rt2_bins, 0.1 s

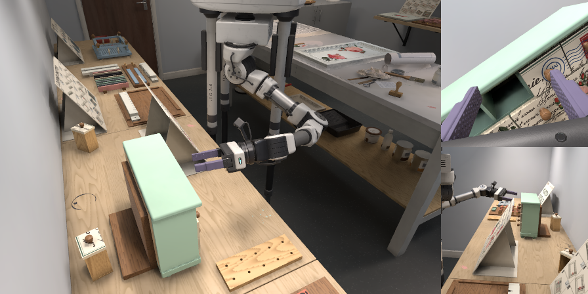R 776 -12 230, 43 -90 -9, -87 -39 -30, 82. Base. Camera 1406 208 718, -81 -20 -55, -24 97 0

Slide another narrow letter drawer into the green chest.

0 121 115 137 135 121 117 64 128 128 128
